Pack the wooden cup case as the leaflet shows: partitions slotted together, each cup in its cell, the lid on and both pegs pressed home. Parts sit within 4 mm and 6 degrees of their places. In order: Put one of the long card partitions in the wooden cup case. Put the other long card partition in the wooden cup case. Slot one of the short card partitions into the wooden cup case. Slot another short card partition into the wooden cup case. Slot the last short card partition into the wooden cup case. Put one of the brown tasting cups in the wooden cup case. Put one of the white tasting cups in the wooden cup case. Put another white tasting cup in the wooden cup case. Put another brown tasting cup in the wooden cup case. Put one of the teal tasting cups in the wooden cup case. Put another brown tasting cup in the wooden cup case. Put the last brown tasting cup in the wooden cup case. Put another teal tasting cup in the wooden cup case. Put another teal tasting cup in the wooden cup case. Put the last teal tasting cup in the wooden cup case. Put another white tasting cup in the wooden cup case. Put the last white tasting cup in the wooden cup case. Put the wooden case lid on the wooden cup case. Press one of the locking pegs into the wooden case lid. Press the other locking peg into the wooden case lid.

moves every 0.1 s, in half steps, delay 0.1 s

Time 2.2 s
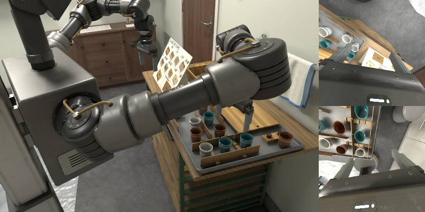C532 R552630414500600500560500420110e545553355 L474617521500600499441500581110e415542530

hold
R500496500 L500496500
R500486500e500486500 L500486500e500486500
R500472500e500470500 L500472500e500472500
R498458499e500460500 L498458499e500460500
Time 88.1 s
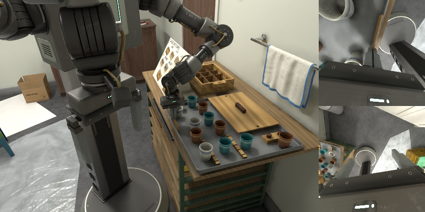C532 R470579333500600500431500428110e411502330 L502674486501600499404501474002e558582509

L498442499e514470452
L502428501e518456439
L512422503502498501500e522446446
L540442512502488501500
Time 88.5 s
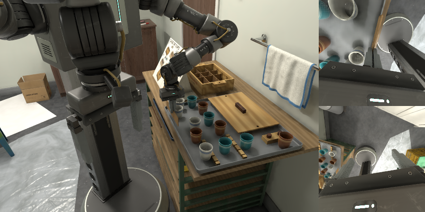C532 R470579333500600500431500428110e411502330 L502659486500600499404500473002e562572499

L572468519502480501500
L587486524500476500500
L590494529500474500500
L585498531500472500500
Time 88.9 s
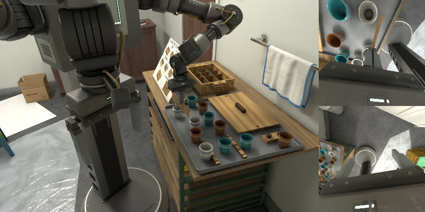C532 R470579333500600500431500428110e411502330 L515653489500600500408500462002e567562516

L580498532498470499500
L575498537498470499500
L575500543500468500500
L573500551500468500500
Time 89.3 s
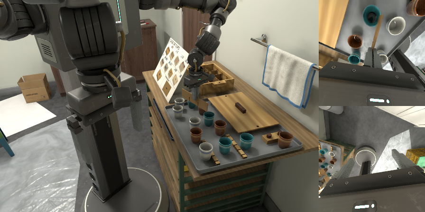C532 R470579333500600500431500428110e411502330 L533652496500600500418500442002e565552541

L571498556501468498500e475464570
L566498559501466498500e476466562
L564498559500466500500
L561500560500468500500
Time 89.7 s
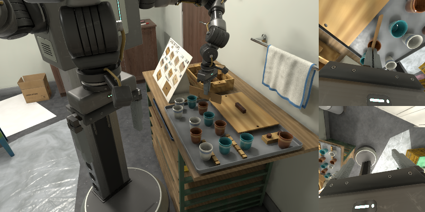C532 R471579333500600500431500428110e411501330 L548652508501600500435500424002e560545556

L563502561501468498500
L561502562501466498500
R500500500 L558500563500466500500
L553500568500466500500
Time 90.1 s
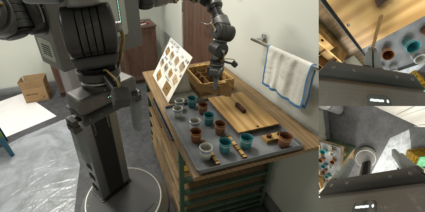C532 R470579333500600500431500428110e411502330 L562653521501600500456500410002e554541566

L545500572500466500500
L535500579501468498500
L526500587501468498500
L517500591500470500500
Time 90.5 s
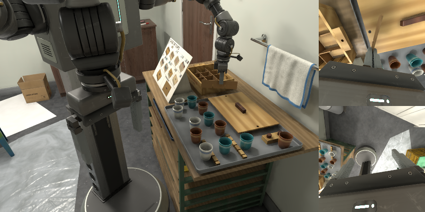C532 R470579333500600500431500428110e411502330 L572653537500600500480500402002e549538573

L508500592500472500500
L500500592500472500500
L493502586500474500500
L493502581501478498500
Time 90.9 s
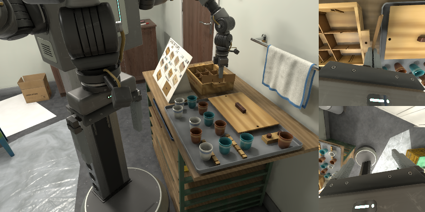C532 R470579333500600500431500428110e411502330 L574653557500600500502500400002e543535580

L492500575501480498500e475492522
L493498565500482500500e478496517
L494498557500484500500e484496512
L497500547500488500500e491496508
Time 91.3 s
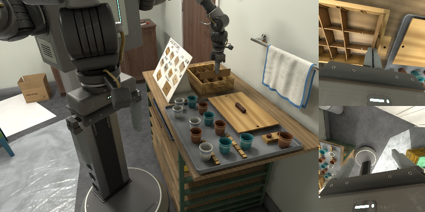C532 R470579333500600500431500428110e411502330 L572653573501600500518500402002e538532584

L497504539502490501500
L499508525
L499510510500496500500
L499508502
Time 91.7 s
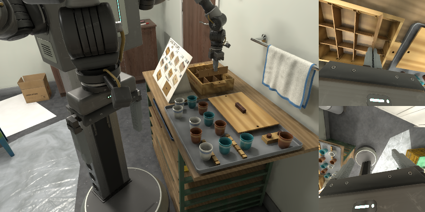C532 R470579333500600500431500428110e411502330 L572654581500600501525501403002e537532585

hold
hold
hold
L500502500
L500506500
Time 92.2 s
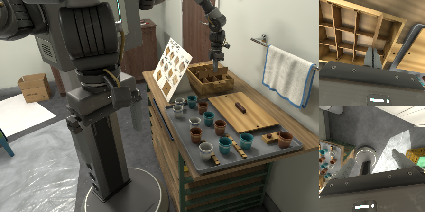C532 R470579333500600500431500428110e411502330 L572655582500600501526500403002e537533584

L501510498
L501510498
L500510500
L500510500
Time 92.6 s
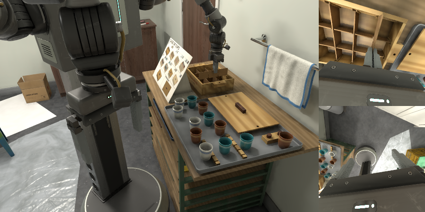C532 R470579333500600500431500428110e411502330 L572657581500600501526500403002e539534583

L498510499
L498512499
L500512500
L500510500
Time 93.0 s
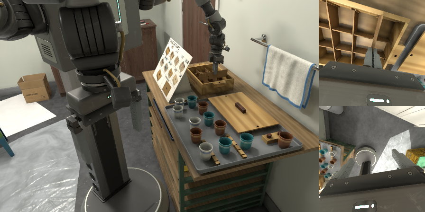C532 R470579333500600500431500428110e411502330 L572660581500600500526500403002e540535582

L500510500
L500510500
L500510500
L498510499
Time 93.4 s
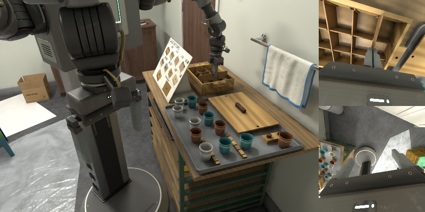C532 R470579333500600500431500428110e411502330 L572662581500600500526500403002e542536580

L498510499
L500510500
L500512500
L498512499
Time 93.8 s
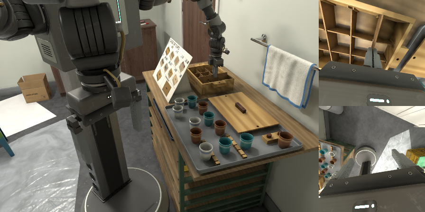C532 R470579333500600500431500428110e411502330 L572664581500600500526500403002e543538579

L498510499
L498510499
L498510499
L498510499
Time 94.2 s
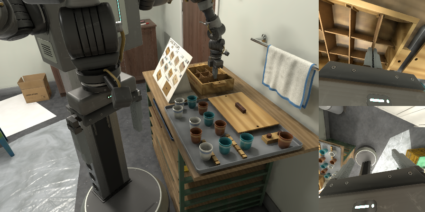C532 R470579333500600500431500428110e411502330 L572667581501600500526500403002e545539577

L498510499
L500512500
L500512500
L499510502
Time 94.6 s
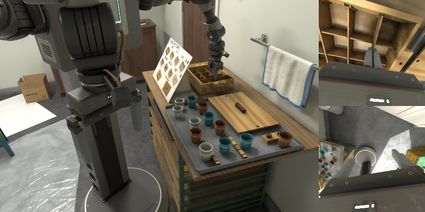C532 R470579333500600500431500428110e411502330 L572669581500600501526500403002e546541575

L500510500
L500512500
L500512500e499512498
L498510501
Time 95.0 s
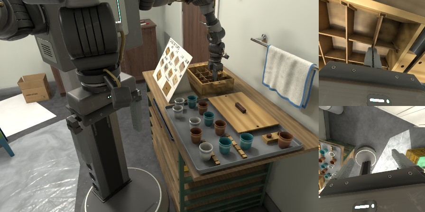C532 R470579333500600500431500428110e411502330 L572672581500600500526500403002e548543574

L498508501
L500506500
L500504500
L500502500
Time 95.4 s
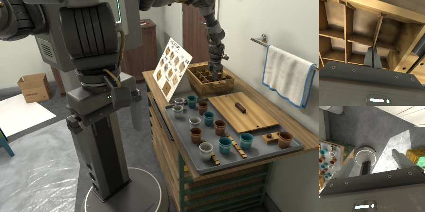C532 R470579333500600500431500428110e411502330 L572674581500600500526500403002e548545573

hold
hold
L500500500500500500514
hold
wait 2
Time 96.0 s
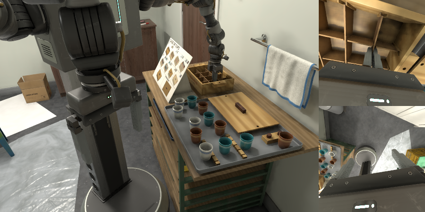C532 R470579333500600500431500428110e411502330 L572674581501600501526500403012e548545573

hold
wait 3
L498488499
L500474500
L502456501
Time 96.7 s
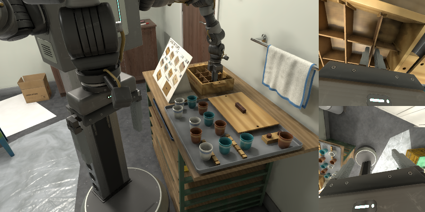C532 R470579333500600500431500428110e411502330 L572673581500600501526500403016e547545574

L501444496
L501430488500502500500
L501428475500506500504
L500450450502512501500
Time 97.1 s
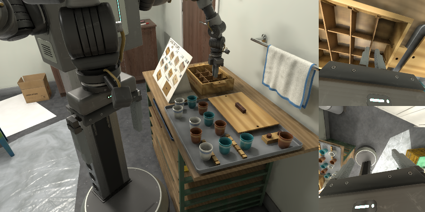C532 R470579333500600500431500428110e411502330 L572661580501600501525500403016e542536580

L499478427502516501500
L501492413502518501500
L500496410502518501500
L498496410502520499500
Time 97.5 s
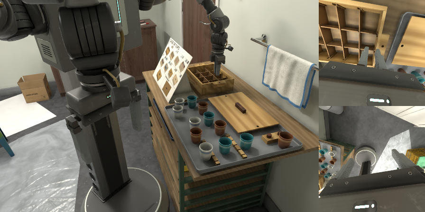C532 R470579333500600500431500428110e411502330 L572654566501600502515502401020e541533582

L493496410502520499500
L487498411502520501500
L484498412502520501505
L478500412502522499500
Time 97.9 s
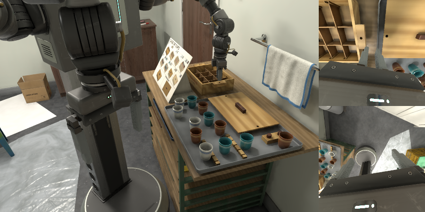C532 R470579333500600500431500428110e411502330 L571653547502600503500503400020e545536577

L473500417504522499500
L461502420504524501500
L454502424502524501505
L446502430502524499505e531522453
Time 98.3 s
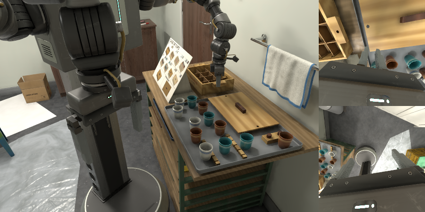C532 R470579333500600500431500428110e411502330 L565653529503600506483506402020e552542569

L440504434504524499505e532524447
L440502436504524501497
L437504438504524501500
L440504441504522501500
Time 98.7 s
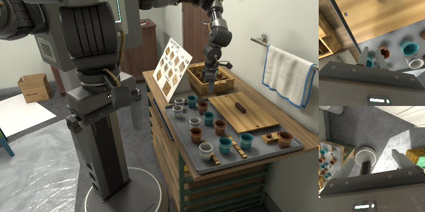C532 R470579333500600500431500428110e411501330 L552654514505600507465508407022e558548558

L448506449504520501500
L461516461502514501500
L471530471502510501500
L485536487
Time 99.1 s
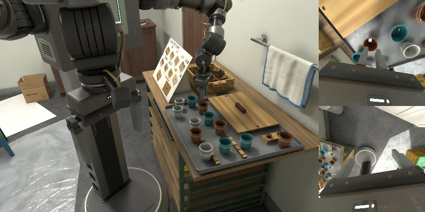C532 R470579333500600500431500428110e411502330 L541656503506599509452510413022e563556544

L495536496499502502500
L500528500
L500518500
L500510500
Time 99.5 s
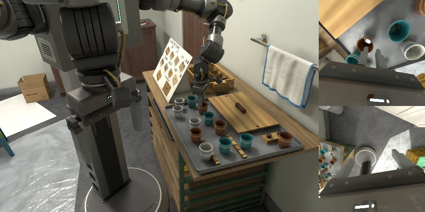C532 R470579333500600500431500427110e411502330 L539664501505599509450510414022e562562540

hold
hold
hold
L500502500
L500506500500500500503
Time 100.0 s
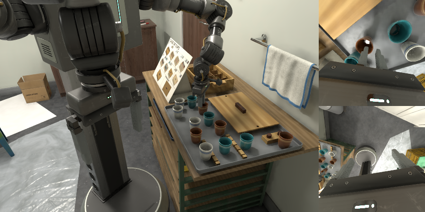C532 R470579333500600500431500428110e411502330 L539664501505599509450510414022e562562540

L500512500
L502516501501500498497
L502518501
L499514502
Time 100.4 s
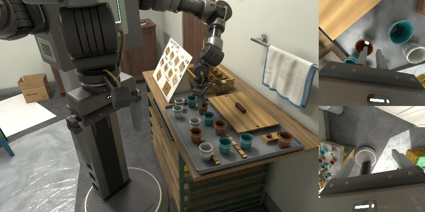C532 R470579333500600500431500428110e411502330 L540667501506599509450511414023e562563540

L498510501
L498506501
hold
L500500500
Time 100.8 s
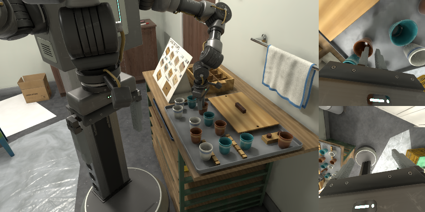C532 R470579333500600500431500428110e411502330 L539669501506599509450511414019e561565539

Le503494497
hold
hold
L500500500500500500481
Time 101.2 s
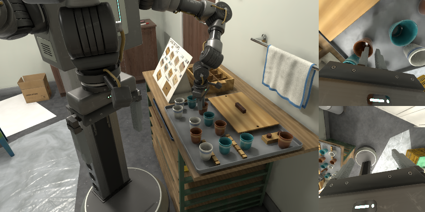C532 R470579333500600500431500428110e411501330 L539669501506599509450511414019e562564539

hold
hold
hold
hold
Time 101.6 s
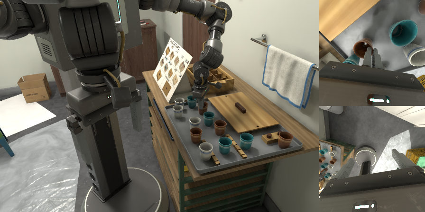C532 R470579333500600500431500428110e411501330 L539669501506599509450511414005e562564539

hold
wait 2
L498486499
L498470499
L501454502
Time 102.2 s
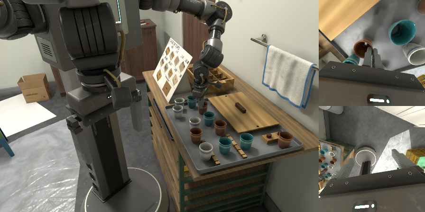C532 R470579333500600500431500428110e411501330 L539667501506599509450511414005e562563539

L501442502
L501424502
L505414506
L524430526
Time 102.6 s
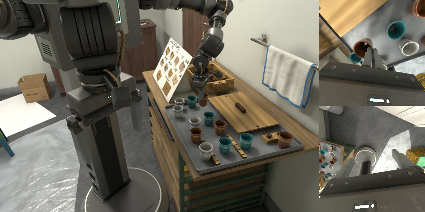C532 R470579333500600500431500428110e411501330 L540653501506599508450510414005e563557542

L544456549
L558480563
L566494567
L568500566
